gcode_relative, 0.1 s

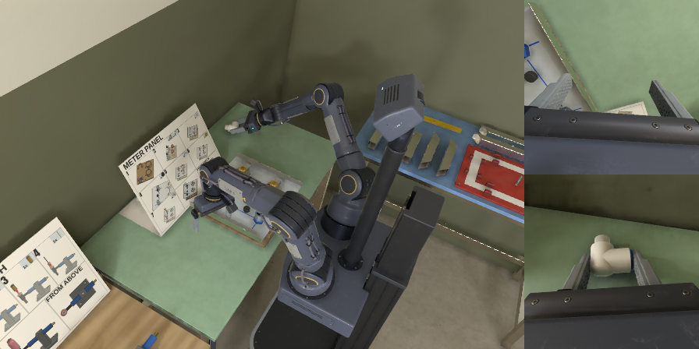R 679 -381 21, 79 27 -55, 32 -95 0, 56. L 401 225 172, 1 0 -100, 42 91 0, 110. Base. Camera -79 997 1296, 28 -65 -70, -87 -48 10

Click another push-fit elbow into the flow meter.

T1 G91 G1 X-4.1 Y4.4 Z12.5 A-2.2 B-0.4 C1.2 S45.9
